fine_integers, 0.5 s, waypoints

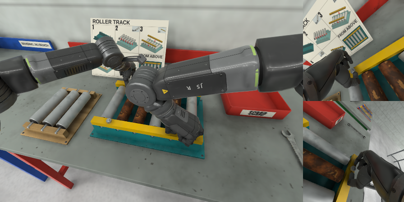R 409 -14 69, 0 0 -100, -4 -100 0, 17, tips 17 24 107, 17 69 108, 7 43 74, -10 40 66, -21 39 59. L 649 228 68, -1 1 -100, -100 0 1, 18, tips 18 -23 107, 17 -69 107, 7 -44 74, -10 -40 66, -22 -39 60. Base. Camera 158 19 463, 69 16 -70, 20 -98 -3
40863,-1416,6929,-31388,671,-61,1709,1718,2421,10664,1695,6936,10817,665,4324,7444,-970,4039,6615,-2139,3927,5919,64879,22752,6765,-22184,22242,123,1802,1822,-2336,10690,1716,-6898,10734,654,-4377,7369,-990,-4021,6597,-2160,-3868,5973,0,0,0

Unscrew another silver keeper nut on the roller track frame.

41019,-1180,6729,-27839,14543,-27,1664,1713,2424,10715,1694,6910,10814,666,4326,7455,-973,4035,6543,-2121,3929,5895,65271,22832,6565,-13564,28344,-9,1682,1547,-2527,10584,1744,-6904,10707,654,-4364,7306,-982,-3994,6563,-2113,-3929,5891,-15,1,0
